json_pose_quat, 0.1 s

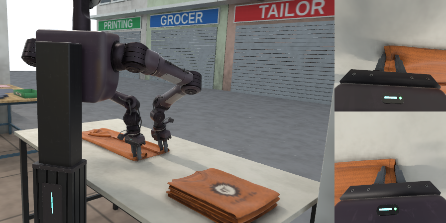R 505 -260 18, 26 -15 -95, -52 -86 0, 26. L 336 -159 17, 17 -11 -98, 52 85 0, 26. Base. Camera -1085 -621 524, 96 21 -18, 22 -97 5
{"right": {"position": [0.505, -0.260, 0.018], "rotation": [0.038, 0.952, -0.265, 0.146], "gripper": 0.026}, "left": {"position": [0.336, -0.159, 0.017], "rotation": [0.098, 0.269, 0.958, -0.028], "gripper": 0.026}, "base": [0.000, 0.000, 0.000]}

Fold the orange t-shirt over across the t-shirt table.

{"right": {"position": [0.506, -0.259, 0.015], "rotation": [0.038, 0.952, -0.266, 0.145], "gripper": 0.021}, "left": {"position": [0.338, -0.157, 0.015], "rotation": [0.097, 0.269, 0.958, -0.027], "gripper": 0.021}}
